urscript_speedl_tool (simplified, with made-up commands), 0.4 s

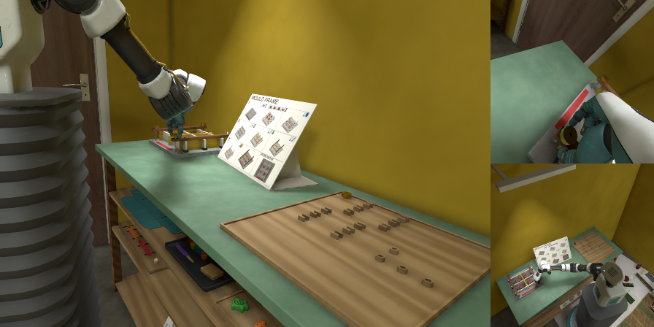R -272 251 1295, 1 100 0, -75 1 66, 21, tips 15 22 125, 15 72 126, 6 43 74, -10 40 66, -21 39 59. Base. Camera 1126, 1 27 96, 100 -5 0

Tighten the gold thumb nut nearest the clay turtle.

speedl(in_tool([-0.001, 0.001, 0.002, 0.00, -0.01, -1.47]), a=5)
rq_move(201)
set_thumb([0.000, 0.000, 0.000])
set_index([0.000, 0.000, 0.000])
set_middle([0.000, 0.000, 0.000])
set_ring([0.000, 0.000, 0.000])
set_little([0.000, 0.000, 0.000])
set_base([0.000, 0.000, 0.000])
